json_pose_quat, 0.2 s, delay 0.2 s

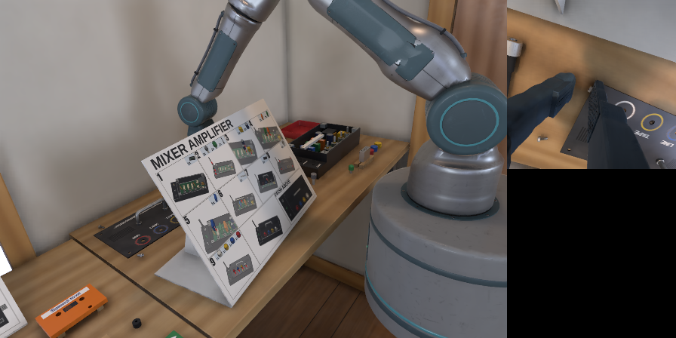R 574 147 820, 0 0 -100, -14 99 0, 22. Base. Camera -46 691 1282, 58 -69 -43, -78 -62 -7
{"arm": {"position": [0.574, 0.147, 0.820], "rotation": [0.000, 0.068, -0.998, -0.002], "gripper": 0.022}, "base": [0.000, 0.000, 0.000]}

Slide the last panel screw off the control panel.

{"arm": {"position": [0.576, 0.133, 0.818], "rotation": [0.000, 0.068, -0.998, -0.001]}}
